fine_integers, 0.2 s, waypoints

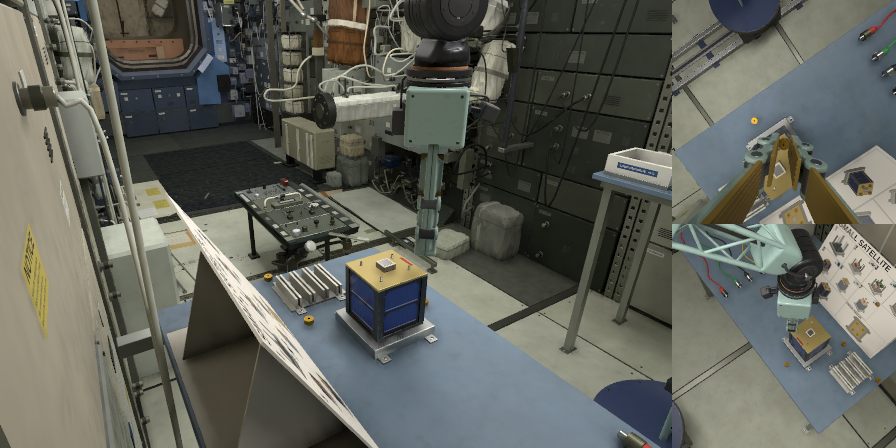R 820 -231 1008, 0 1 -100, 67 74 1, 16. Camera 1262 250 1327, -45 -79 -42, -87 50 -1
82002,-23091,100828,-11290,-29303,-96,1628

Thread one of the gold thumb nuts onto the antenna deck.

83192,-25012,100028,-9481,-29933,-95,960
